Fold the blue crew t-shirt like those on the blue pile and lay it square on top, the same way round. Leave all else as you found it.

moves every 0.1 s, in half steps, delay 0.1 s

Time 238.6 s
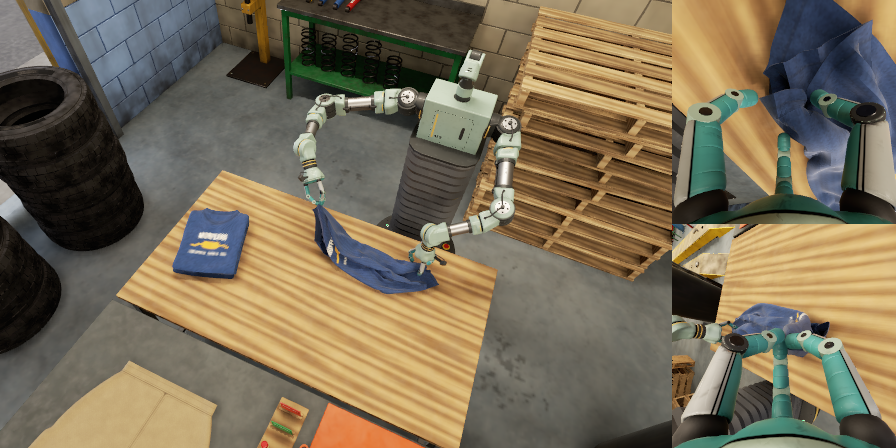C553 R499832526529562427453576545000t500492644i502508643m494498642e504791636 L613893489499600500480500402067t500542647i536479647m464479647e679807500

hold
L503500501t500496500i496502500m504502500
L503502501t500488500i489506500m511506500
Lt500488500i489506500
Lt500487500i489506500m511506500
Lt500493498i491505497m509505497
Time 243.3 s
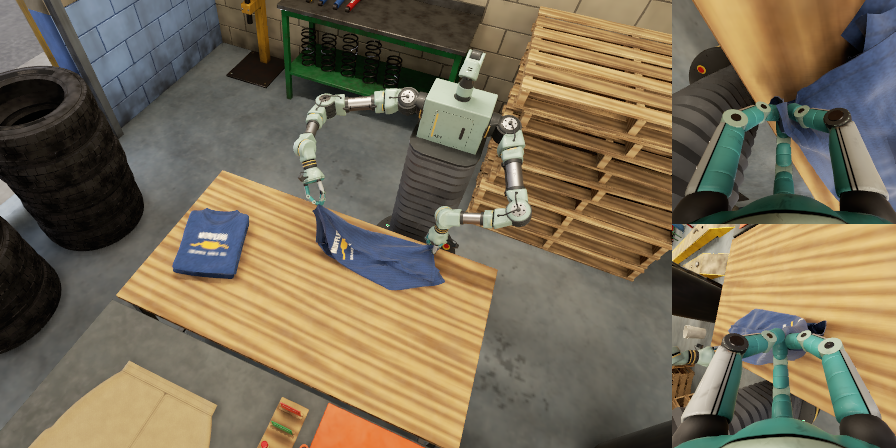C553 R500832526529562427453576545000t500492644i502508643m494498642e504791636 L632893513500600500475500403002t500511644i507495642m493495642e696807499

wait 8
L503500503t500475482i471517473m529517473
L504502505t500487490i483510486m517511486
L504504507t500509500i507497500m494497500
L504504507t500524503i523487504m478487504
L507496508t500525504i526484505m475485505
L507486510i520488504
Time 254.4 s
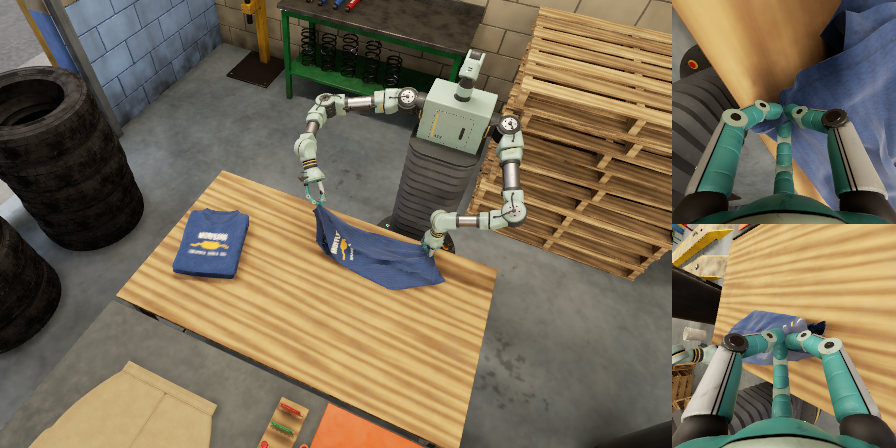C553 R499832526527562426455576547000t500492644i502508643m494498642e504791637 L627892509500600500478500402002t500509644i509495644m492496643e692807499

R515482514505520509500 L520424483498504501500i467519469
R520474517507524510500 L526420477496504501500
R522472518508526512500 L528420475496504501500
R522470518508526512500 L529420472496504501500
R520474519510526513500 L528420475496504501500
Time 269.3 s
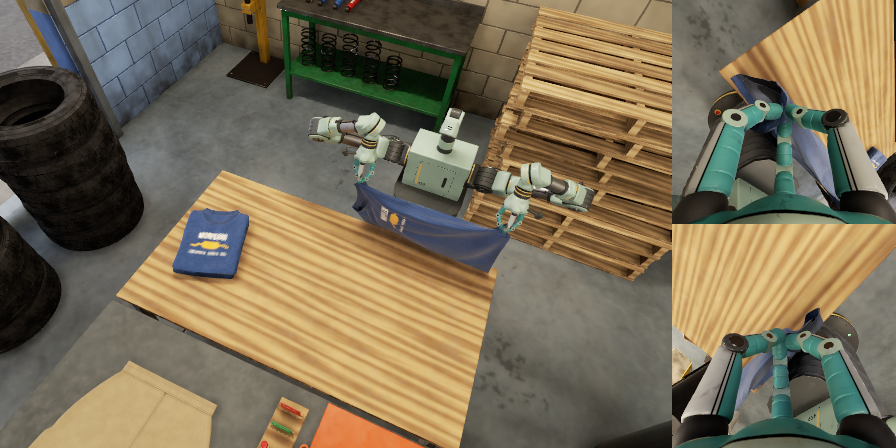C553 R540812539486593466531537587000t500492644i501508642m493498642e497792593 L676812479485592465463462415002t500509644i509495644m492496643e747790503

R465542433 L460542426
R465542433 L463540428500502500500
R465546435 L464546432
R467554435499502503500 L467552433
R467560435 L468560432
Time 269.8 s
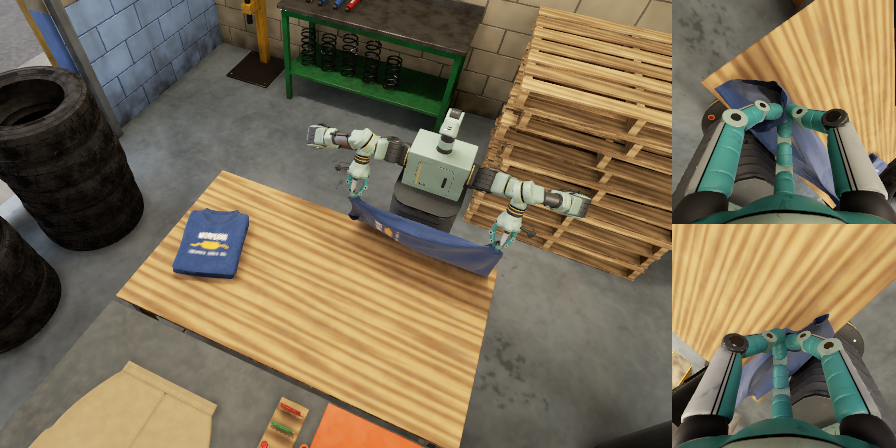C553 R532822524486593466531537588000t500492644i501508642m493498642e495798588 L668822462485593466462463415002t500509644i509495644m492496643e741793496

R469564434 L468562432
R470566436 L471564434
R472566436 L470564436
R472564436 L470564436
R469564434 L470566436
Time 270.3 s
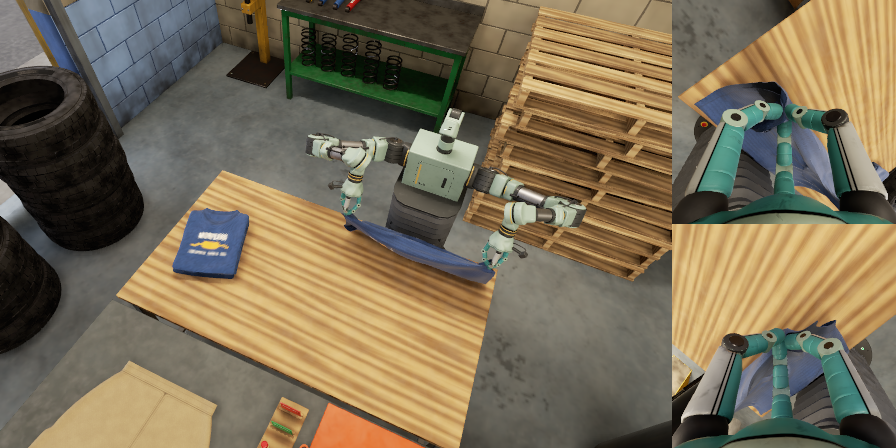C553 R526834512485593466532537587000t500492644i501508642m493498642e495806582 L662834450485593466462463415002t500509644i509495644m492496643e736797489

R470564436 L472566436e467520468
R470564438 L475564439
R471564442 L475562441
R472564444 L476562443
R474564443498500501500 L474564443496500501500
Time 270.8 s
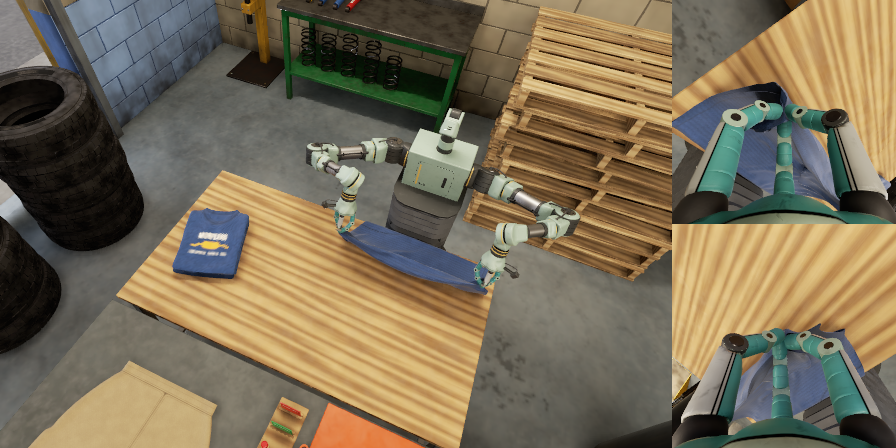C553 R520849497485593466532537587000t500492644i501508642m493498642e495814576 L656849436485593466462463415002t500509644i509495644m492496643e730802483

R473564441 L472564444
R473564441 L473564441
R474564443496500501500 L473564441
R474564443 L473564441
R475564445 L474562443
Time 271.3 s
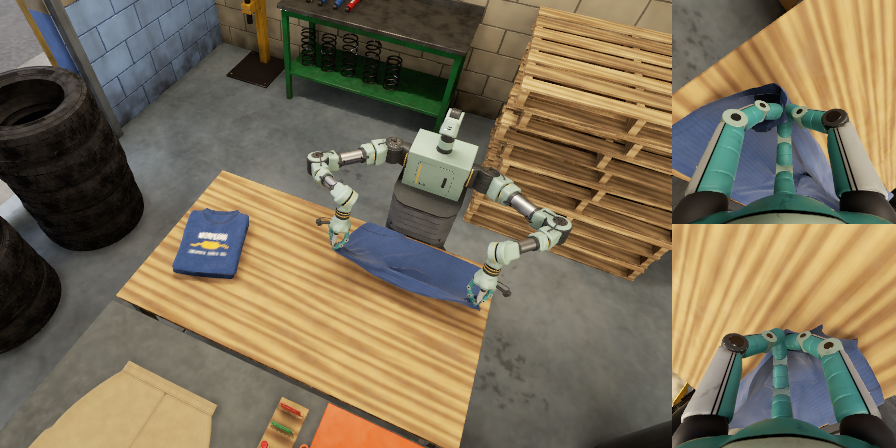C553 R515860487485593465531538587000t500492644i501508642m493498642e496821570 L651861425484592465462462416002t500509644i509495644m492496643e723808478

R474562443 L474560443496500501500
R473560446 L476560444
R475560445 L476558444
R475560447499500503500 L478558444
R475558447497500503500 L476558444
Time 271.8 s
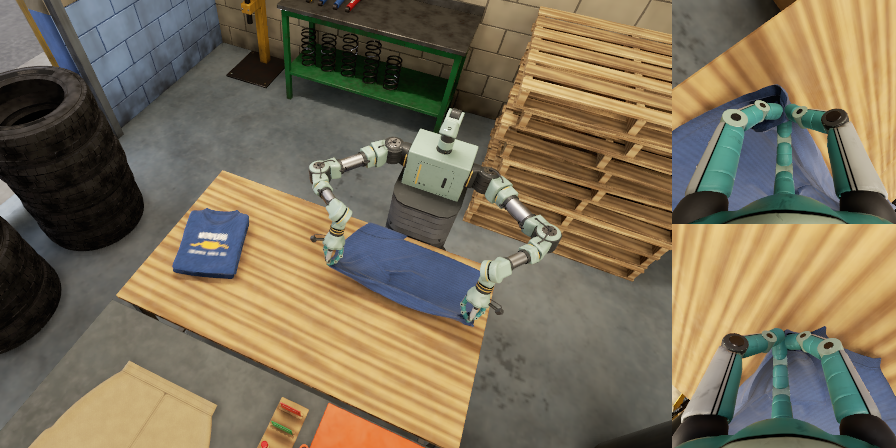C553 R510873475485592465531538587000t500492644i501508642m493498642e500828562 L646873413484592464462461416002t500509644i509495644m492496643e714815473

R473558448 L479558446496500501500
R473558446496500501500 L477558446
R473558448 L477556446
R474550449 L478550448
R477542453 L479540452
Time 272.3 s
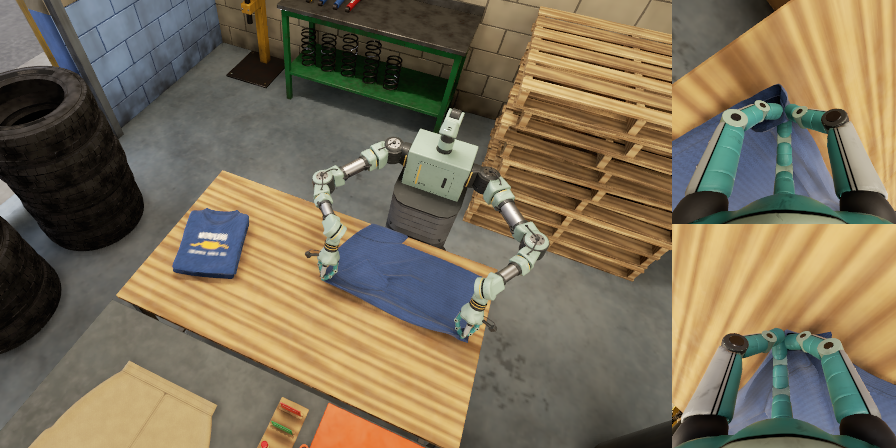C553 R505885464484592464531540586000t500492644i501508642m493498642e505835555 L642885402484592463462460416002t500509644i509495644m492496643e704822469

R478532455496500501500 L480534456496500501500
R479528458 L483528457
R477526459 L483528457
R479528460497500503500 L483526459496500501500
R484522469 L487522471
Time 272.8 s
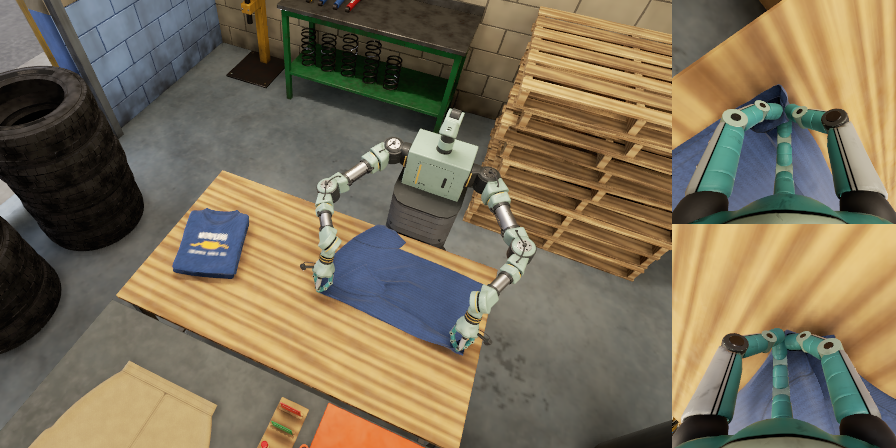C553 R499893454484591462531541586000t500492644i501508642m493498642e510839547 L637893392483591462463459417002t500509644i509495644m492496643e693828467

L493512483
hold
hold
hold
L501496502
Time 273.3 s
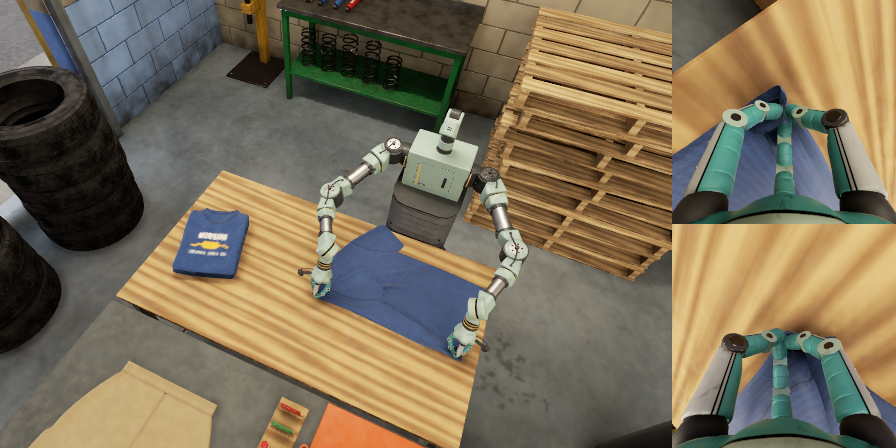C553 R498895451483591462530542586000t500492644i501508642m493498642e512839545 L637895389483591461463458417002t500509644i509495644m492496643e690829467

hold
hold
R501498504t500526481i476478473m530487473 Lt500475482i469518472m530517472
Rt500512491i489486488m516495488 L501498504t500489492i482510487m517509487
R502498506t500490500i512499501m494507501 L502498506t500509500i504498499m495497500
R502498506t500480502i524506504m482514504 L502500506t500519503i516491503m484490503
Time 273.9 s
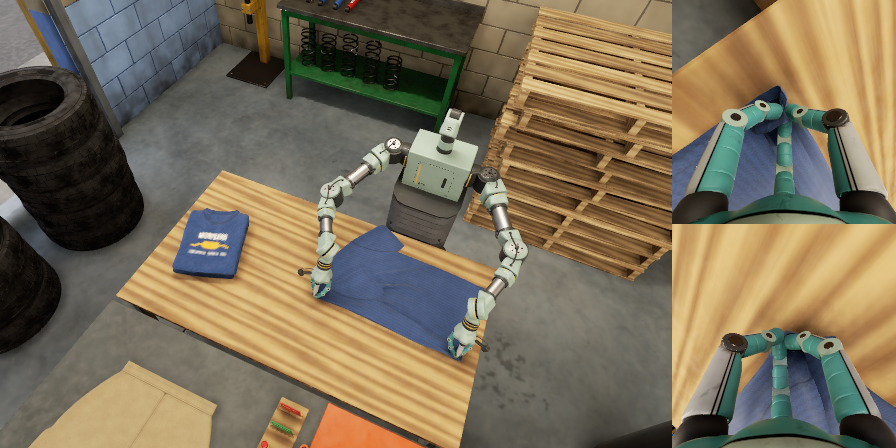C553 R498895451483591462530542586002t500489644i502508642m492497641e512840545 L636895389483591461463458417005t500511643i509495643m491496643e690829467

R502498506i526507505m480519505 Lt500520504i518489504m482488504
R502496508m485514504 L500498508t500513502i514491503
R503488510i506503501m495506501 L503488510t500504500i505497501m494497501
R504478513 L504476513t500499500m498498501
R507468515i499500500 L505468517
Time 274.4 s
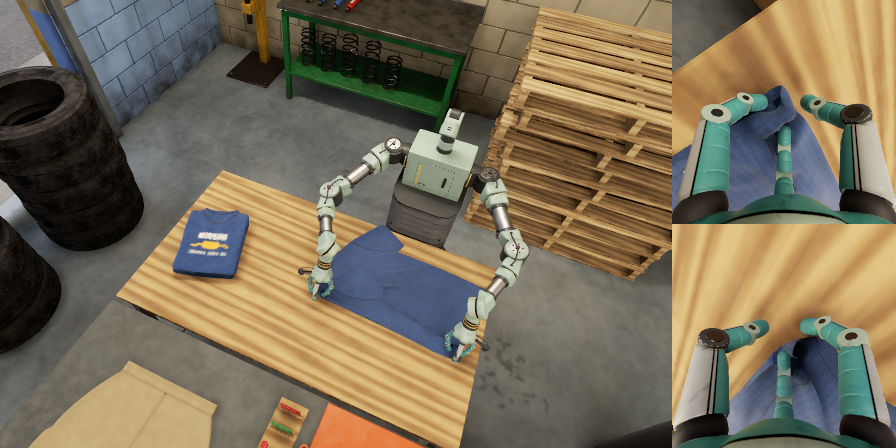C553 R498894452483591462530542586042t500472646i526514646m475515646e511839546 L637894390483591461463458417043t500530647i526485647m475486647e692829467

R507460517m500499500 L506460519502498499500t500499500i499500500m500499500
R510440524505500494500 L510442526505498496500
R510420532510502491500 L512418532511498495500m501501500
R514402538515502487500 L514404538516500491500
R516400543517502486500 L514400544518500490500
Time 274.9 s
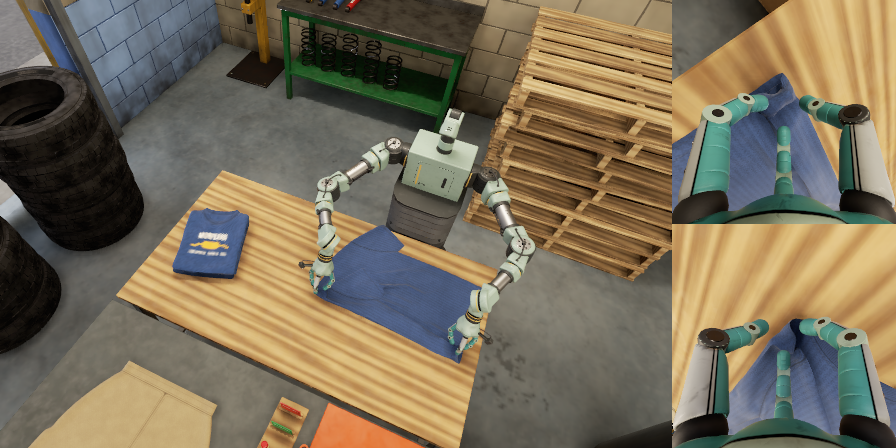C553 R500882457486593465532538587042t500472646i525514646m475514646e508832549 L638882395485593465463462415041t500529647i525485647m475485647e695821468

R529418560517500488500 L515422556518500490500
R545444578514500491500 L518448570514500491500
R559464595513500494500 L521470579513500494500
R561472602511502496500e465492557 L522480583511500495500
R562476606511502496500 L522482585511500496500e541478512
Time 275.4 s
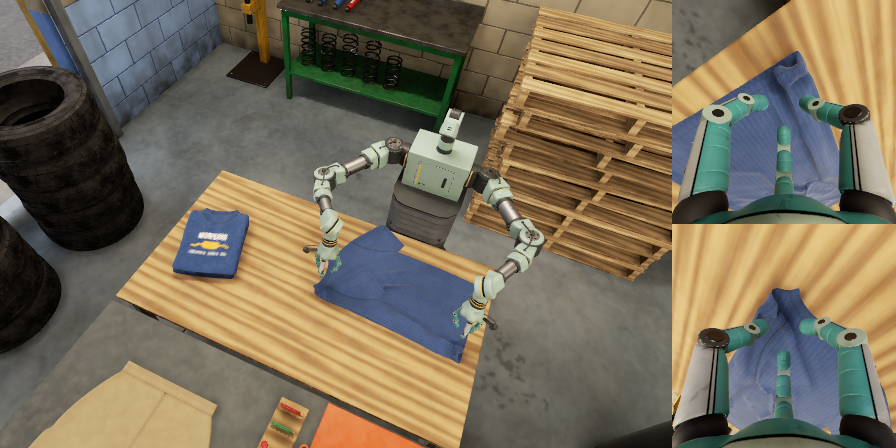C553 R508871472491596474535528590042t500472646i525514646m475514646e503824556 L642872408490596474461472412041t500529647i525485647m475486647e701812469

R562478604511502496500 L521484588511500496500
R564478604511500495500 L521484588511500496500
R564480606511500495500 L521484588511500496500
R564480606511500495500 L521486588511500496500
R564478606511500496500 L521484588511500496500
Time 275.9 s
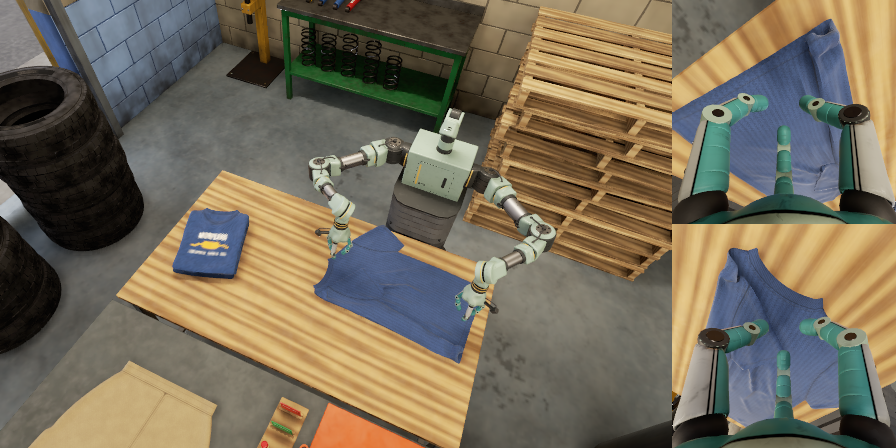C553 R521867492493598481536521591042t500472646i525514646m475514646e497822568 L646869425493598481460480411041t500529647i525485647m475486647e711808473

R564478604511500496500 L522484585511500495500
R564478604511502495500 L522484585511500495500
R563478602511502495500 L522484585511500496500
R563476602511500495500 L521484588511500496500
R564476604511500496500 L520484586510500497500
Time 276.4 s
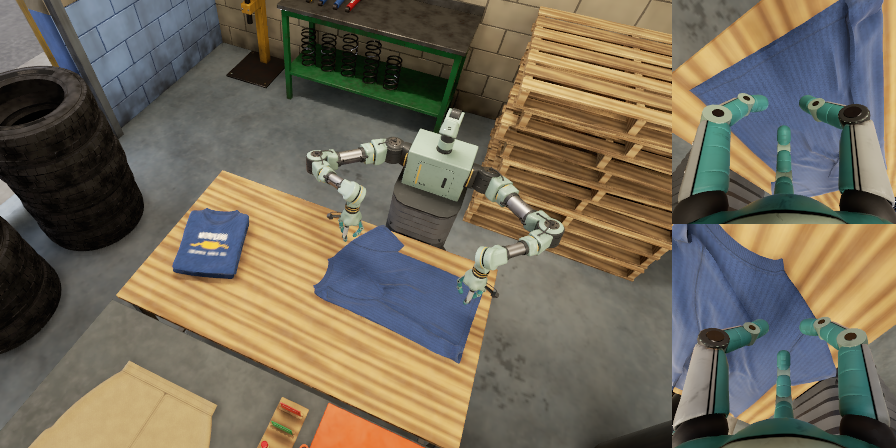C553 R533863513496599487537513592042t500472646i525514646m475514646e495819575 L650867442495599488460487409041t500529647i525485647m475486647e718805476

R564476604511500496500 L520484586510500497500
R564476604511500496500 L520484586511500496500
R560478599511502495500 L519484582511500496500
R545484572 L515488560
R526490542 L509492535
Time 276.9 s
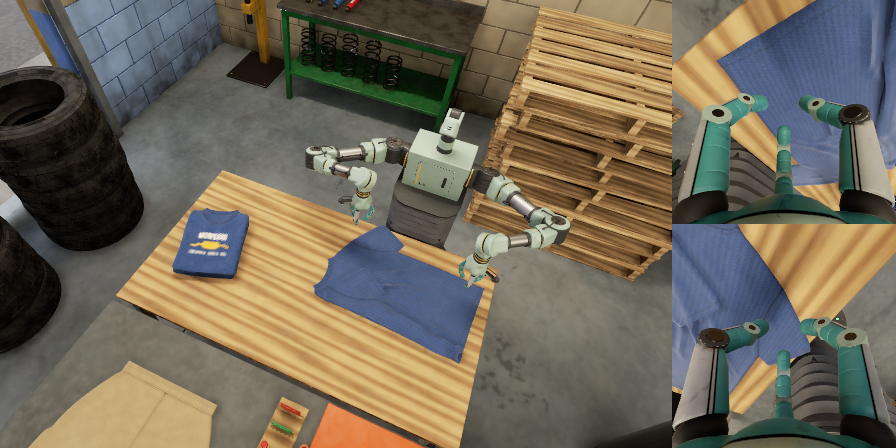C553 R545859532498600494538507592042t500472646i525514646m475514646e494817579 L654864458497600494460494409041t500529647i525485647m475486647e723804479

hold
R504498505502500499500
hold
R501498502
L501498504 B500501500
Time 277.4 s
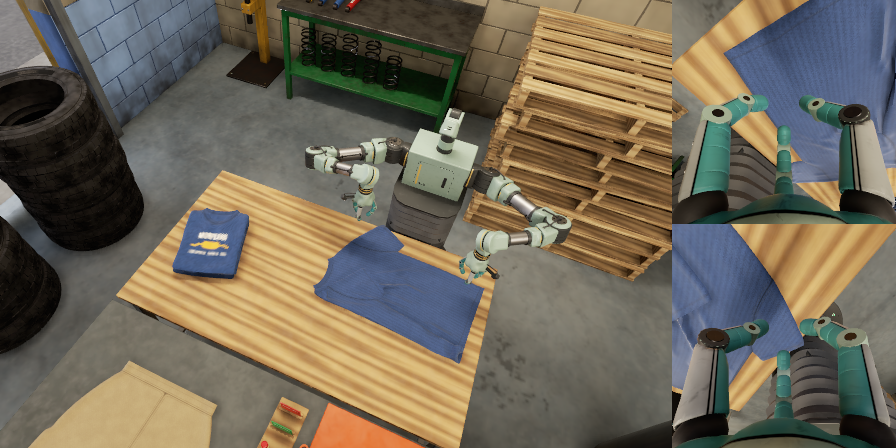C553 R546859534499600495538505592042t500472646i525514646m475514646e494817579 L654864459498600495460495409041t500529647i525485647m475486647e724804479

B500510501
B500524503
B500537505
B500542506
B500536505
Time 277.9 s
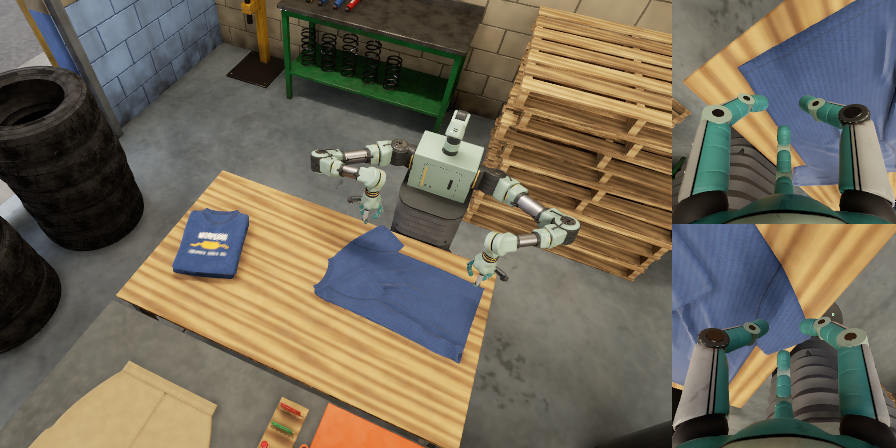C553 R562858526498600495536505593042t500472646i525514646m475514646e506817571 L671864453497600495461495408041t500529647i525485647m475486647e738804475

B500522503
hold
hold
R488502508499500498500
hold
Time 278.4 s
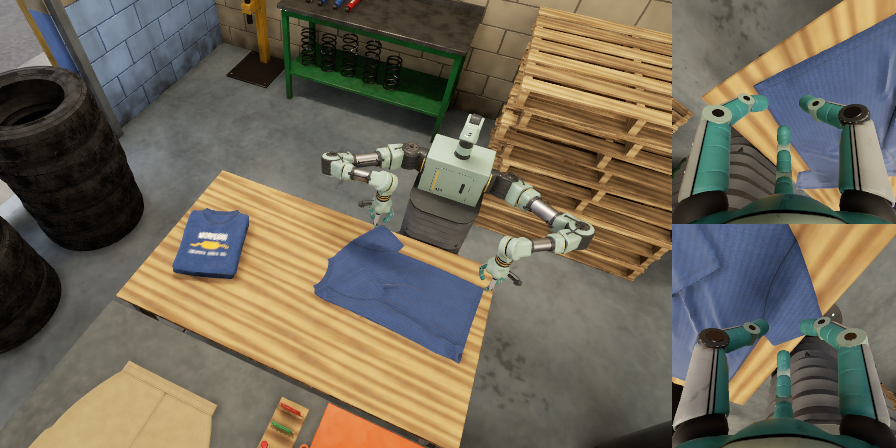C553 R563859526499600495536505593042t500472646i525514646m475514646e511817570 L672863453498600495461495408041t500529647i525485647m475486647e742804473

hold
hold
hold
hold
hold
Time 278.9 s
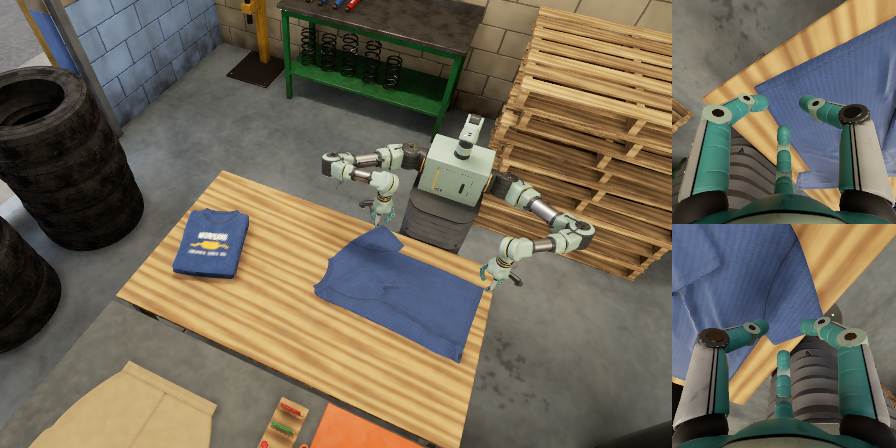C553 R565859525499600495536505593042t500472646i525514646m475514646e511817569 L674864452498600495461495408041t500529647i525485647m475486647e743804473

hold
hold
hold
hold
L501498502
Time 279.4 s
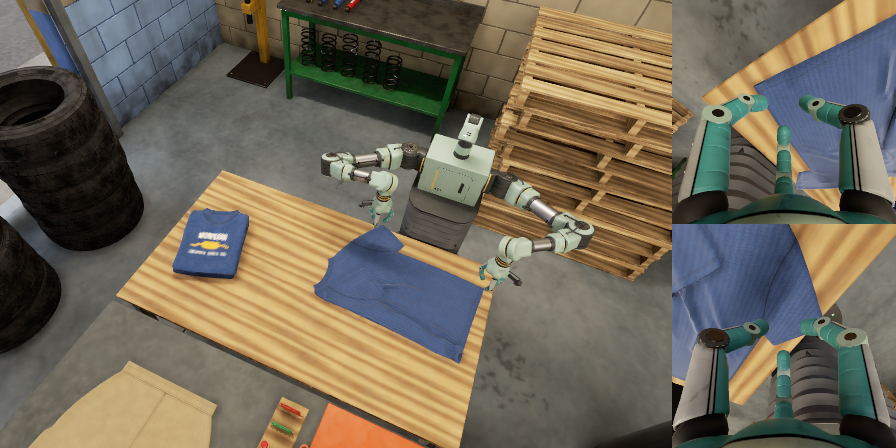C553 R564859525499600495536505593042t500472646i525514646m475514646e511817569 L674864452498600495461495408041t500529647i525485647m475486647e743804473

R501500502e500498500 Le497496497
Re500494500 Le496492495
Re498490501 L501500502e496488495
Re499488503 Le498484494
Re499486503 Le498482492
Re499482504 Le498478492
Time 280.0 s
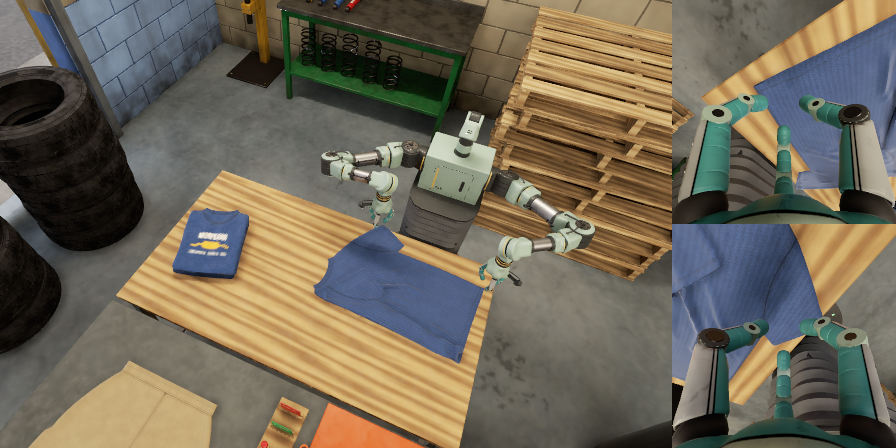C553 R564859525499600495536505593042t500472646i525514646m475514646e511815569 L674864452498600495461495408041t500529647i525485647m475486647e743802473

Re499478504 Le498476492
Re499478504 Le496474493
Re499480504 Le496476493
Re499478504 Le496474493
Re499478504 Le496474493
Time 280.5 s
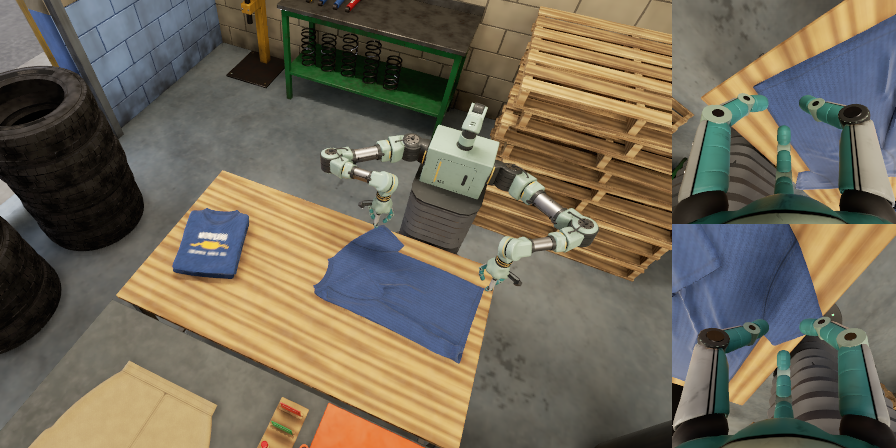C553 R564859525499600495536505593042t500472646i525514646m475514646e511811570 L674864452498600495461495408041t500529647i525485647m475486647e743797472

Re501478504 Le494476494
R501498504e501482504 L501496504e494478495
Re501484504 Le494482495
R501496502 L501496502
L501496502
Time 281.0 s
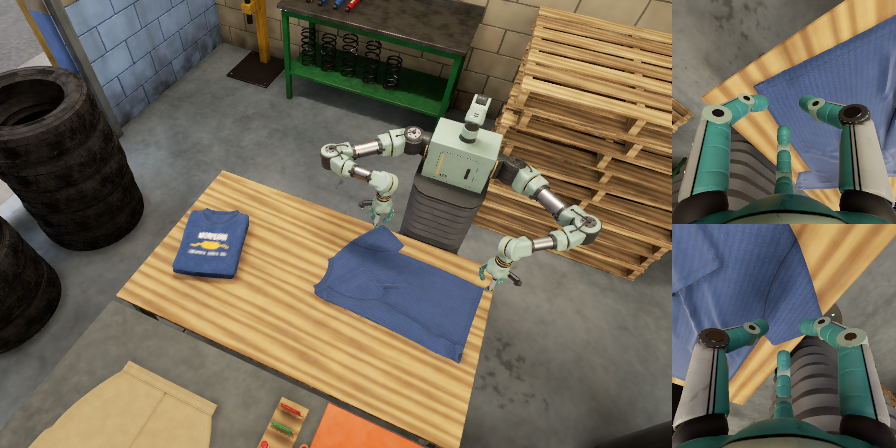C553 R564859525499600495536505593042t500472646i525514646m475514646e511807572 L674864452498600495461495408041t500529647i525485647m475486647e743792471

Re500496500 Le495496497
hold
R501496502
hold
hold
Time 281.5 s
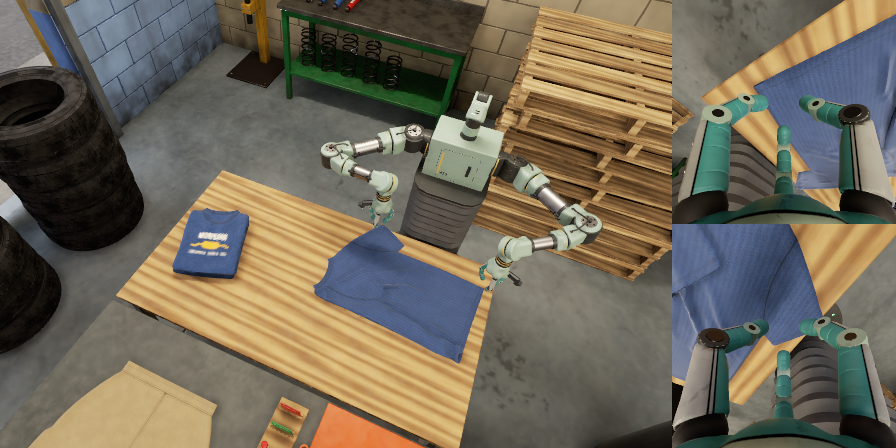C553 R564859525499600495536505593042t500472646i525514646m475514646e511806572 L674864452498600495461495408041t500529647i525485647m475486647e742792471

R510518513502502499500 L504514511502502499500
R518540526 L505532524
R528560535504504499500 L506548532504504499500
R531568539504504499500 L506554534504504499500
R531570540504504499500 L507556536504506499500
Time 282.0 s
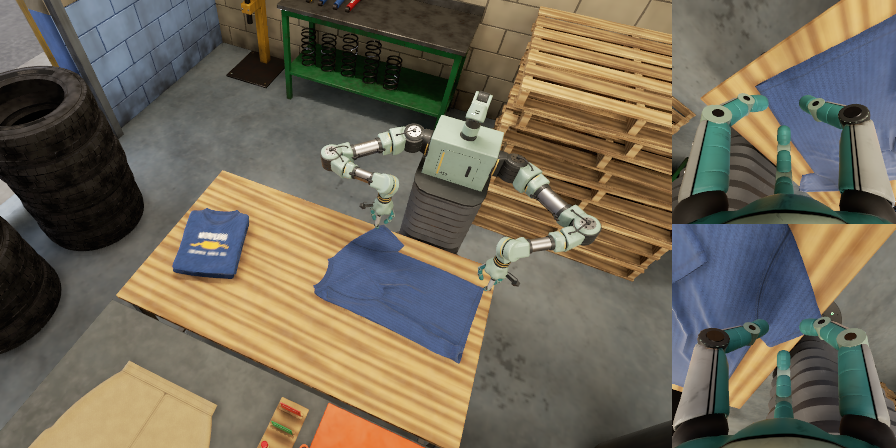C553 R568867529499600497538503593042t500472646i525514646m475514646e511812572 L674871456498600497460497409041t500529647i525485647m475486647e743795471

R530568541504504499500 L505556536503506497500
R529570539506506498500 L505556536
R526570536 L504556534504504499500
R522566531504504499500 L504554528504504499500
R518560526502504499500 L504552520502504499500
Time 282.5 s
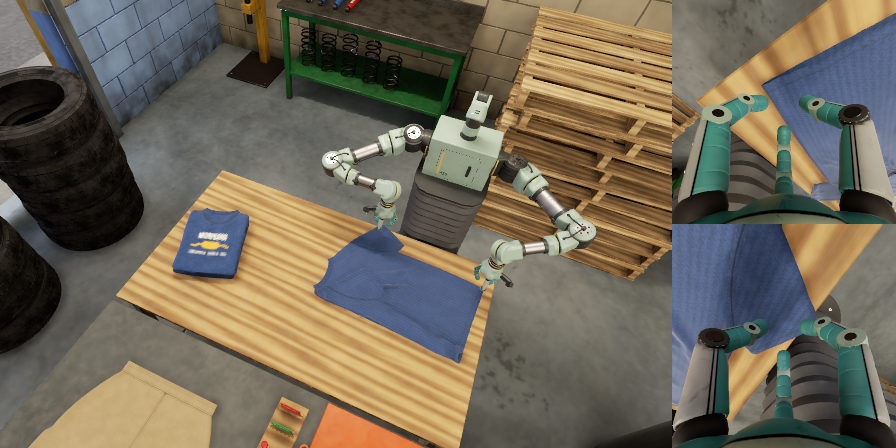C553 R573881536500600500540500591042t500472646i525514646m475514646e513821573 L675882462500600500457499410041t500529647i525485647m475486647e742801470

R518554524 L502552512
R515550521 L502548508500502500500
R509534516498502501500 L502534506
R505518509 L501518504500502500500
hold
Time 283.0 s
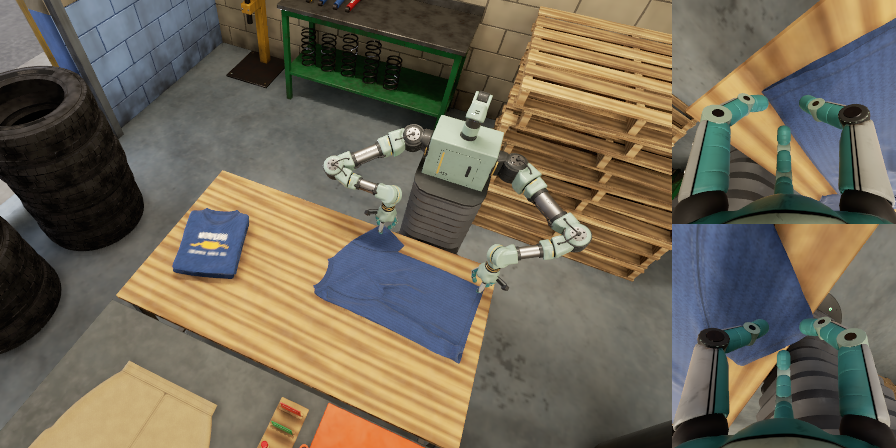C553 R575890539500600500542500591042t500472646i525514646m475514646e515827575 L676891464500600500455500411041t500529647i525485647m475486647e741806470

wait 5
R500498500 L499496503
hold
hold
hold
R501498502
hold
hold
R501504504 L500506500
R502518506 L500518500
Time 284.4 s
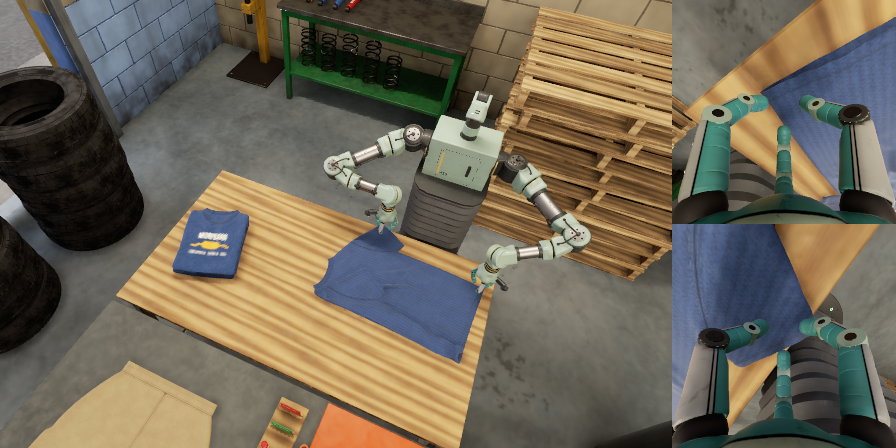C553 R575891539500600500542500591042t500472646i525514646m475514646e515828575 L675891464500600500455500411041t500529647i525485647m475486647e741807470

R502528506 L501530502
R502534506 L501534502
R501530504 L501530502
R501522502 L501522502
R501514502 L501514502
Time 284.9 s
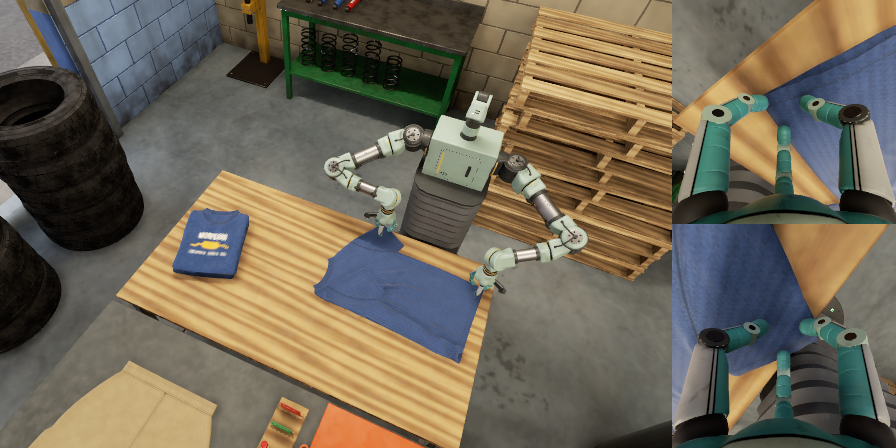C553 R575896540500600500542500591042t500472646i525514646m475514646e516831576 L675897464500600500455500411041t500529647i525485647m475486647e740810470

R501508502 L503508501
L503508501
Lm499500500
hold
Rm501501501
Lt500501500
Ri499501501 Li500501500
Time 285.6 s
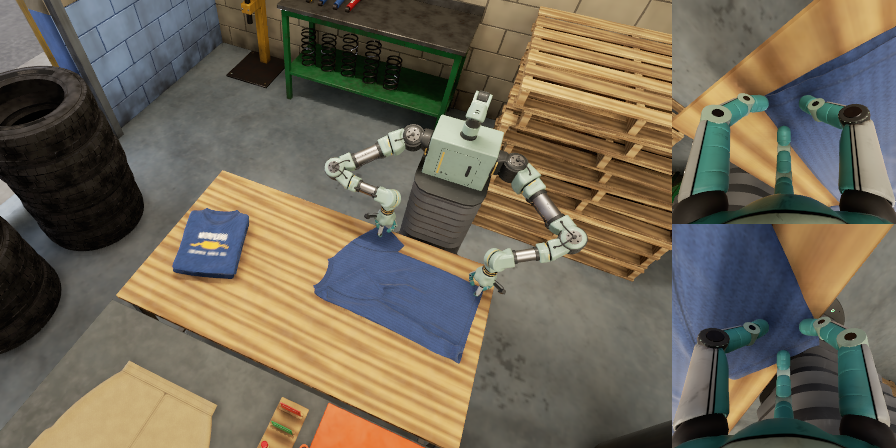C553 R576897540500600500542500591041t500471647i525514647m475514647e516831576 L675898464500600500455500411041t500528646i525486646m475486646e739810470

Rt500499501
Rt500504500i496498500m505498500 Lt500496500i497502500m504502500
Rt500505500i496498500 L503504501
Rt500505500i496498500 Li497502501
Rt500513495i484491493m515491493 L503502503t500497501i497502501m503502501
Rt500524488i471483482m529483482 Lt500494498i493504497m508505497
R501502502t500524487i471483480m529483480 Lt500480491i477513487m524514487
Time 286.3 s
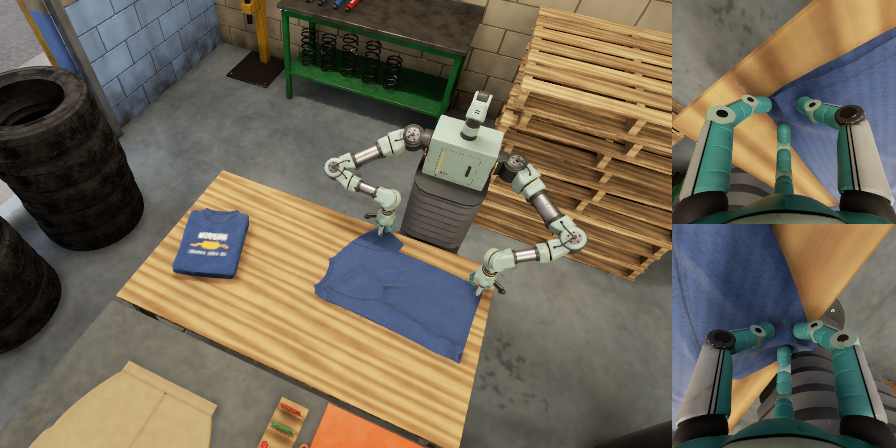C553 R575898540500600500542500591004t500489641i508504640m492503640e516831576 L675898464500600500455500411024t500521645i517490644m483490645e740810470

Rt500511495i487493492m514493492 Lt500472484i468519477m533519476
Rt500504499i494498498m507498498 Lt500483491i480512487m520512486
Rt500501501i497500501m503500500 Lt500493498i491504496m511505495
Rt500499501i500501501m501501501 Lt500498500i497501500m505502499
Rt500498502i501501502m499502502 L501498502t500500502i500499502m502500501
Rt500499501i500501501m500501501
R501500502t500509496i488494494m512494494 L500500500t500489495i487507493m514507492
R501502502t500520489i476487482m524487482 L501502502t500478487i474514480m526515479
